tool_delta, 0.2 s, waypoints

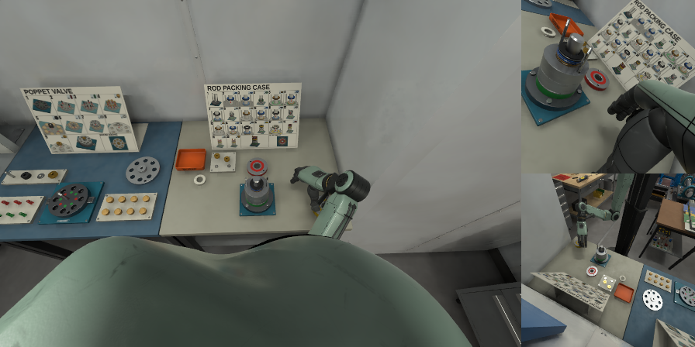R 164 758 389, -2 100 -1, -48 -1 88, 114, tips 20 -10 148, 27 122 150, 5 123 150, -16 124 145. Base. Head 34 58. Camera 878, 0 85 53, 100 0 0

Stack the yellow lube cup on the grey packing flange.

R433449547501498502499t500500500i500500500m500500500r500500500 B500500500 E499500
